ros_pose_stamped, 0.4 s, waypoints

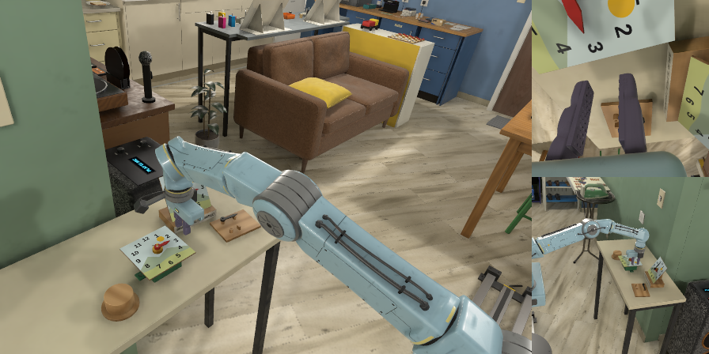R 765 55 87, 0 -1 -100, 100 -6 0, 25. Base. Camera 156 480 729, 53 -65 -55, -73 -68 10
pose: {position: {x: 0.7649, y: 0.0551, z: 0.0872}, orientation: {x: 0.728, y: 0.686, z: -0.002, w: 0.002}}
gripper: {position: 0.0249}
base: {forward: 0.0000, left: 0.0000, turn_left: 0.000}

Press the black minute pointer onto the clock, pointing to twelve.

pose: {position: {x: 0.7728, y: -0.0878, z: 0.0643}, orientation: {x: 0.760, y: 0.650, z: -0.001, w: 0.001}}
base: {forward: 0.0000, left: 0.0002, turn_left: 0.000}
